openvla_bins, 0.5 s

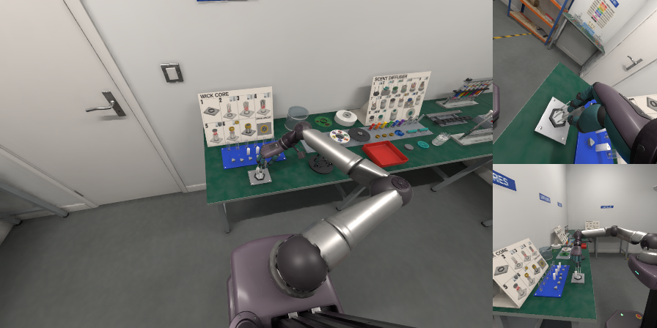R 91 8 808, -16 63 76, -97 3 -22, 5, tips 14 36 125, 23 54 125, 6 58 125, -10 40 63, -21 39 57. Base. Head -9 52. Camera 1519, 0 -62 -78

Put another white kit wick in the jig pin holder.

128 128 128 128 128 128 29 128 124 129 128 130 128 128 132 129 128 128 128 128 129 127 128 128 128 128 128
